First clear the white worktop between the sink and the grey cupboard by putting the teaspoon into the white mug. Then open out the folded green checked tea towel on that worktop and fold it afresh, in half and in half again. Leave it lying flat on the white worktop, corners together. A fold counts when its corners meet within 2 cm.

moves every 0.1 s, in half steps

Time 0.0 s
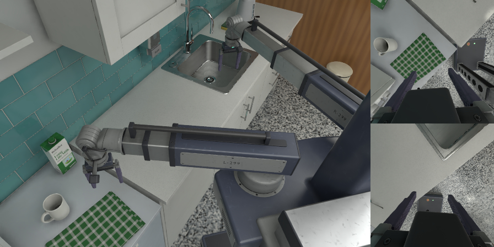C548 R555713533500600500598500522080e567650511 L433713368500600500598500522080e458650365

R503498499 L502498501
R500498500495500504500 L504498505501502506500
R497498498489502509500 L506496509504508512497
R493496496484504513500 L514496519504516519500
R489494491483508515496 L519494532500524522494
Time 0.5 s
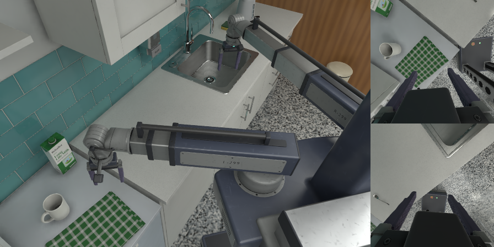C548 R554713532494600492598508520076e569650514 L435713370491600502599508515074e464650366

R484492487483508515500 L523492542496532521500
R483492486484510513500 L524492547493536517500
R481492485486510510500 L524492547490536515500
R480492487487510508496 L524492547487534513496
R479492484488510507500 L526492548482534509500
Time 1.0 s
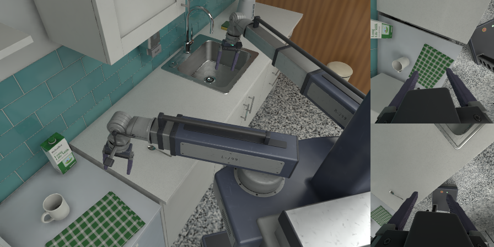C548 R549711528484597481598518510072e571650517 L440712382478598498596521485070e477650375

R481492485488510507500 L526492548479534506497
R481492485489508505500 L524492547478534504500
R480492487489508505497 L523492544479534503500
R480492487489510505500 L525492545480534501500
R481492485491510503500 L526494548481534499495
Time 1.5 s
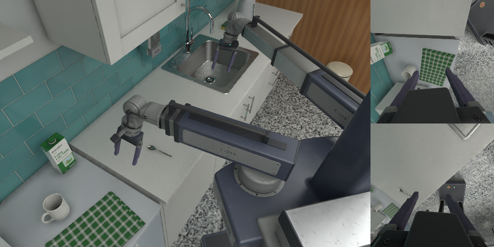C548 R544709525478594475597523500069e569650518 L446710393473596487587518454063e485650389

R479492484491510503500 L526492551483536501500
R479490484491510503496 L526492551486536500497
R479490484491510503500 L527492549486538500500
R479490484491510503500 L527492549486538500500
R479490484491510503500 L526492551484536499500
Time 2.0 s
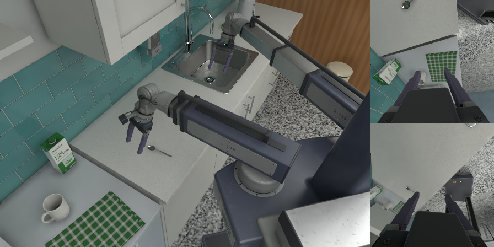C548 R538708521473591469596525490065e567650518 L452709406468593484567510427059e492650400

R478490483491510503496 L526492551484536499495
R477490484492510502500 L526492551486538500500
R477490484492510502500 L526492551487538501497
R479490484492510502500 L526492551490538501500
R479490484492510502496 L526492551490538501500
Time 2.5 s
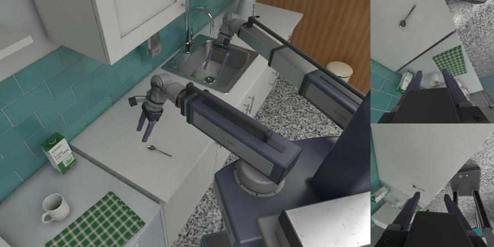C548 R533706517469589465595525480057e564650517 L458707419462591484541500409051e499650411

R479490484492510502500 L528492552489538502500
R478490483490508501500 L528494552491538503495
R478490483490508501500 L528494552491540503500
R478490483492510502496 L526494551491540503497
R478490483492510502500 L528492552491540503500
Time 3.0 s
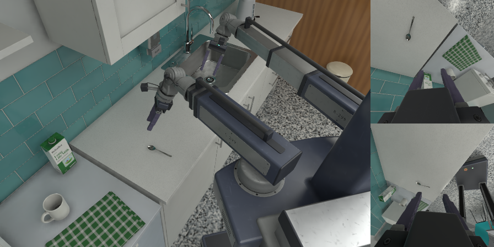C548 R527704513465585461592524470053e561650516 L465706432455589489508492401043e507650418

R478490483491510499500 L528492552493538503497
R478490483491510499500 L528492552493538503500
R478490483490510501496 L526492551492540504497
R478490483492508502500 L527492554494540506500
R479490484492508502500 L528494552495540504500
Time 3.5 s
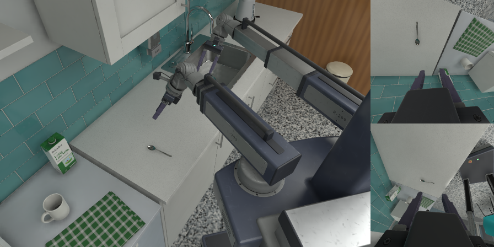C548 R521702509462582458590521462049e558650514 L471705445450587499476485404037e515650423

R481490485493508500500 L525494545498534503500
R486492488496508499500 L518494534501528503500
R491494492497504501500 L512494522501518503500
hold
hold
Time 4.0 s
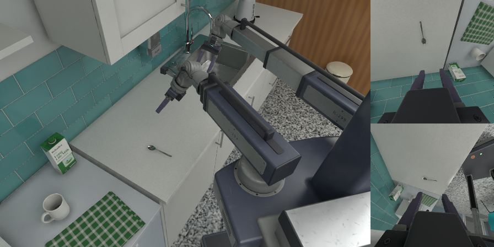C548 R518701507461581456588520457049e556650513 L474704451449586507460484410037e518650425

hold
hold
hold
hold
R503498499 L502498497
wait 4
R501504498 L502504501
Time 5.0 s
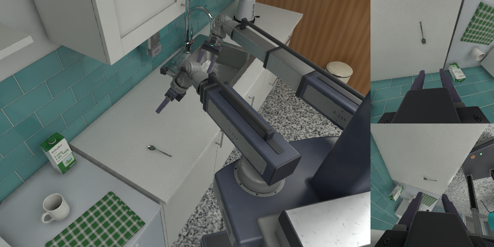C548 R518701507461581456588520457049e556650513 L474704451449586507460484410037e518650424

R501512498e501514498 L502512501e500514500
R501522498e500524500 L503522499e500524500
R502530501e500532500 L501530498e499532497
R502538501e500540500 L501538498e498540499
R503546499e499544497 L500546500e497544501
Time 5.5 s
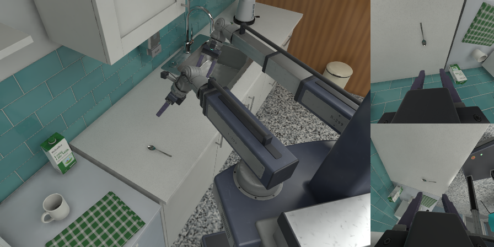C548 R518707507461581456588520457049e556656513 L474710451449586507460484410037e518656424

R501554498e499548494 L503554499e494548501
R501558498e496548492 L501560498e493548500
R500558500e496548495 L501558498e494548501
R502556501e499548497 L502556501e497548501
R502556501e499548497 L503558499e497548501
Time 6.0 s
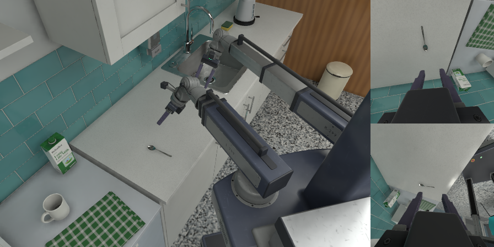C548 R518720507462582458588519458049e555669512 L474723451450587507460484410037e518669425

R503556499e499548497 L503556499e497548501
R501554498e499548497 L501556498e498548499
R501554498e501548498 L502554501e500548500
R503554499e501548498 L502554501e500548500
R503556499e501548498 L503556499e498548499
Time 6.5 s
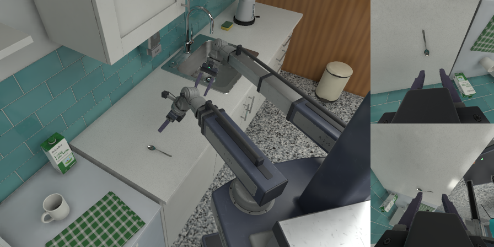C548 R518733507462582458588519458049e556681512 L474736451450587507460484410037e518681425

R502556501e501548498 L501556498e498548499
R500554500e498548499 L501556498e498548499
R501554498e499548497 L500556500e497548501
R501554498e501548498 L500554500e498548499
R501554498e501548498 L501554498e500548500
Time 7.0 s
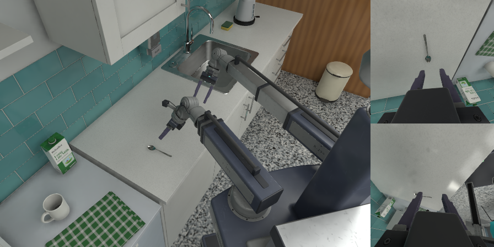C548 R518745507462582458588519458049e556694512 L474748451451587507460484410037e517694425

R502554501e498548499 L503556499e498548499
R502554501e500548500 L503554499e500548500
R503554499e501550498 L502556501e500550500
R501556498e499548497 L500556500e497548501
R501554498e499548497 L501554498e498548499
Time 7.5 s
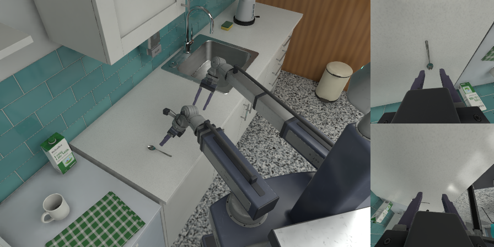C548 R519758507462582458588519458049e556706512 L474761451451587507460484410037e517706425

R500554500e498548499 L501556498e498548499
R502554501e500548500 L503554499e500548500
R503552499e500548500 L502552501e500548500
R501546498e503548502 L503546499e504548498
R501538498e505544503 L501538498e504544498
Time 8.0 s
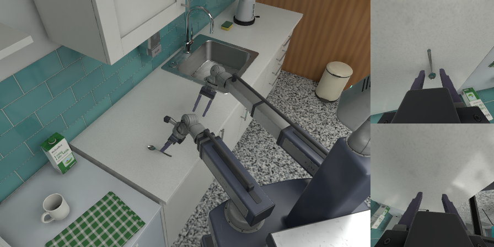C548 R519770507461582457588520457049e556719512 L474773451450586507460484410037e518719425

R500526500e503532502 L501528498e504532498
R502514501e502518501 L500514500e500518500
L500504500
hold
R501498498
hold
